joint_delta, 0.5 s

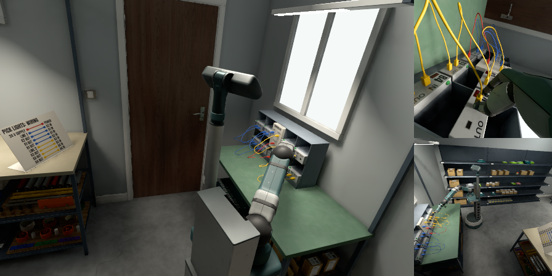R joints -36 52 65 -6 -71, 751 464 229, 88 -7 -46, 9 100 3, 3, tips 16 33 124, 16 58 126, 7 45 62. Torso joints 637. Base. Camera -440 -445 918, 45 79 -41, 89 -45 10

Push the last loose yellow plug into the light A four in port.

R499508486506500497t502518494i503481493m500500501 B500500500
